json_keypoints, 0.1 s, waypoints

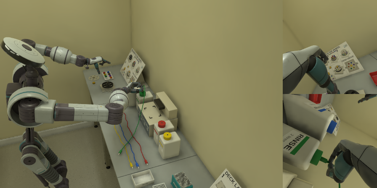R 850 196 240, 98 -18 -10, 19 98 7, 0, tips 24 45 134, 28 66 136, 9 54 93. L 608 643 250, 53 15 -83, -81 -21 -55, 83, tips 21 14 152, 22 -125 154, 8 -55 93. Base. Camera 250 -1488 1394, 27 78 -56, 95 -33 0
{"right": {"points": [732.2, 217.7, 252.2, 847.8, 186.4, 239.5, 851.5, 206.0, 240.9], "thumb": [23.8, 45.5, 133.8], "index": [27.7, 65.8, 136.2], "middle": [8.5, 54.0, 92.5]}, "left": {"points": [544.6, 625.2, 350.3, 566.6, 632.1, 221.7, 650.1, 653.6, 278.7], "thumb": [21.4, 13.8, 151.8], "index": [21.9, -125.4, 154.1], "middle": [8.2, -54.6, 92.9]}, "base": [0.0, 0.0, 0.000]}

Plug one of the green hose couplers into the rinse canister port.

{"right": {"points": [732.1, 217.0, 250.8, 847.8, 186.2, 237.9, 851.5, 206.2, 239.5], "thumb": [25.6, 55.0, 129.2], "index": [29.5, 56.5, 130.5], "middle": [8.6, 53.5, 89.1]}, "left": {"points": [544.5, 625.6, 349.0, 567.3, 631.8, 220.4, 650.8, 653.3, 278.2], "thumb": [21.3, 13.5, 151.9], "index": [21.7, -129.5, 152.5], "middle": [8.2, -54.6, 92.8]}, "base": [-0.1, 0.2, 0.000]}
